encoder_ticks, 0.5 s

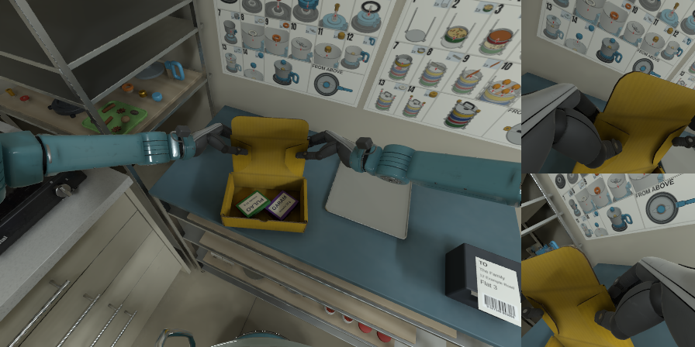R joints 69 45 -99 85 38 5 113, 550 -100 153, 0 91 -42, 99 -5 -9, 0, tips 15 39 122, 20 55 124, 4 55 124. L joints 78 32 -112 72 30 16 127, 564 42 156, -14 -90 -42, -99 12 9, 2, tips 14 -36 123, 17 -53 124, 4 -54 123. Torso joints 391. Base. Head 0 52. Camera 117 0 620, 62 0 -79, 0 -100 0
2833,2559,920,3015,2475,2110,3330,0,15,39,122,20,55,124,4,55,124,2936,2410,773,2867,2392,2232,3495,2,14,-36,123,17,-53,124,4,-54,123,391,0,0,2048,2048,2640

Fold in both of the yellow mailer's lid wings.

2831,2559,923,3018,2475,2107,3328,0,16,52,117,20,44,120,4,50,122,2956,2414,740,2847,2396,2248,3531,9,13,-32,123,16,-57,124,4,-57,124,391,0,0,2048,2050,2640
